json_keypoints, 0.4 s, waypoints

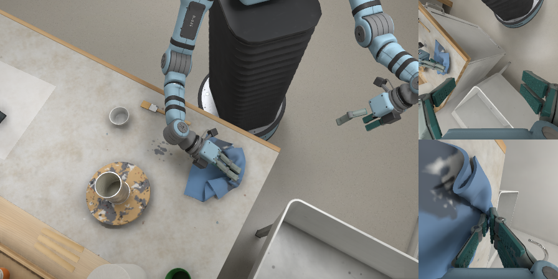R 559 -279 930, 60 61 -53, 29 45 85, 5. L 540 97 1035, -5 -50 -87, 9 86 -50, 120. Camera 800 -428 1998, -33 10 -94, 28 96 0
{"right": {"points": [487.8, -351.9, 993.5, 555.8, -284.7, 920.0, 562.9, -273.5, 940.9]}, "left": {"points": [546.0, 156.5, 1139.2, 546.4, 157.4, 1000.3, 533.5, 36.7, 1070.1]}}

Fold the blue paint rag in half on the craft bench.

{"right": {"points": [488.2, -352.5, 991.3, 556.5, -285.5, 917.9, 563.5, -274.6, 938.4]}, "left": {"points": [545.7, 155.1, 1140.1, 546.1, 157.9, 1001.2, 533.7, 36.2, 1069.2]}}
